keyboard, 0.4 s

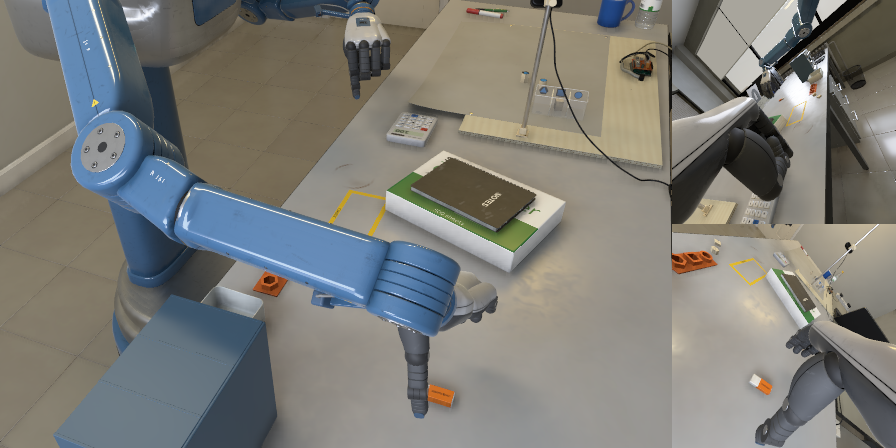R 134 685 554, 14 99 -6, 36 0 93, 136, tips 21 -22 171, 30 155 173, 5 156 174, -17 157 169, -40 153 142. L 45 675 1376, 2 92 -40, -4 40 92, 0, tips 30 -62 114, 25 -67 177, 9 -62 106, -14 -57 94, -31 -55 85. Camera 1529, -1 62 78, 100 1 0

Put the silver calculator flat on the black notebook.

L> d20 f1 s2 i4 q10 j1
